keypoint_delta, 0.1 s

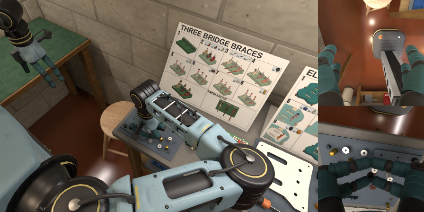R -27 646 348, -1 100 0, -93 -1 37, 0, tips 19 -6 107, 19 6 107, -19 9 109, -19 -10 109. L -392 506 500, 0 100 0, 86 0 -52, 112, tips 19 66 131, 19 -66 131, -19 -66 131, -19 66 131. Base. Camera 1553, 2 81 59, 100 -2 0

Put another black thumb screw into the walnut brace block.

R575487483501500504499500497t500503499i500495496m500492494r500508494 L500500500501500500501499500 B500500500
